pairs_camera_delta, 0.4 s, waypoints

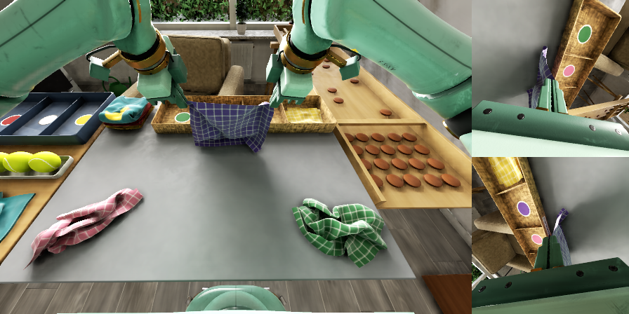R 96 -137 384, -10 25 96, -4 97 -25, 2. L -131 -134 383, 9 25 96, -5 -97 25, 2. Base. Head 0 52. Camera 1206, 0 -62 -78

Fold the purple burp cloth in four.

R: position x=+1 y=+54 z=-7 rotation rx=-5.3 ry=-0.4 rz=-1.0 grip=-2 | L: position x=-1 y=+54 z=-8 rotation rx=-5.4 ry=+0.1 rz=+0.4 grip=-2 | base forward=+0 left=+0 turn_left=+0.0 | head pan=-0.1 tilt=+0.0
